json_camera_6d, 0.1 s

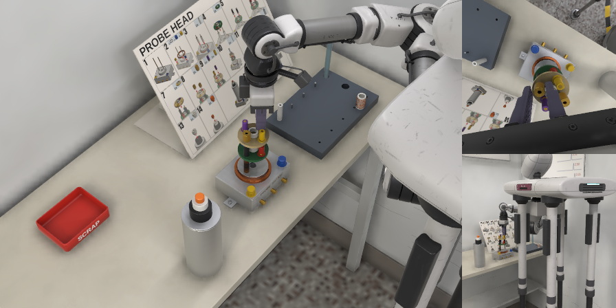R 63 -74 1476, 1 66 76, 0 76 -66, 23. Base. Camera 1258, -1 -65 -76
{"arm": {"position": [0.063, -0.074, 1.476], "rotation": [1.000, -0.010, -0.011, 0.000, 0.755, -0.656], "gripper": 0.023}, "base": [0.000, 0.000, 0.000]}

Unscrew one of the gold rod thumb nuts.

{"arm": {"position": [0.063, -0.077, 1.472], "rotation": [0.887, 0.340, -0.312, -0.461, 0.674, -0.577], "gripper": 0.023}, "base": [0.000, 0.000, 0.000]}
